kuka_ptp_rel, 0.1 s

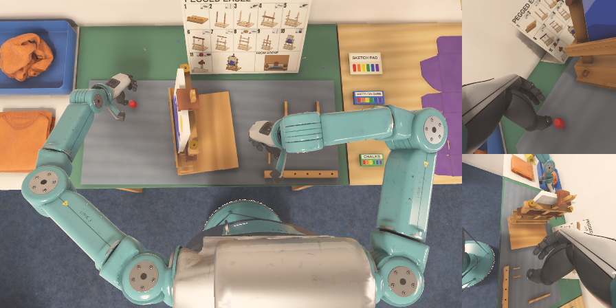R joints 95 19 -68 118 88 -99 50, 325 -20 380, -23 -26 -94, 63 69 -35, 32, tips 15 24 124, 24 71 125, 6 71 125. L joints 80 58 -102 67 105 -29 -20, 569 422 125, 0 1 -100, -94 34 0, 36, tips 15 -21 125, 24 -72 126, 6 -72 125. Torso joints 387. Base. Camera 178 80 1154, 18 -1 -98, -1 -100 0

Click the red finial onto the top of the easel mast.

R: GRIP(32.5)
L: PTP_REL {A1 -3.02, A2 -1.59, A3 1.81, A4 -3.56, A5 2.33, A6 0.70, A7 -3.55}
L: GRIP(36.3)
